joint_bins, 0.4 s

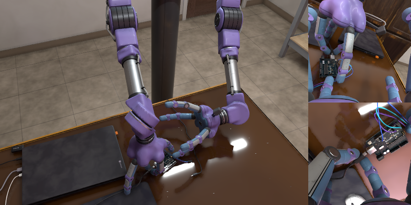R joints 59 0 20 31 -89 -9, 781 -234 22, 7 8 -99, 81 57 10, 7, tips 0 -13 178, 116 0 177, 1 13 178, -116 0 177. L joints 44 -10 22 -118 87 -162, 697 -132 113, 13 -99 -3, -37 -8 93, 195, tips 0 110 179, 110 0 179, 0 -110 178, -110 0 179. Camera 1271 -327 904, -67 14 -73, 20 98 1

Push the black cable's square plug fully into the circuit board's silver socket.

122 127 139 130 122 132 0 128 128 128 128 128 128 128 128 128 128 128 128 130 127 125 130 126 127 255 128 128 128 128 128 128 128 128 128 128 128 128
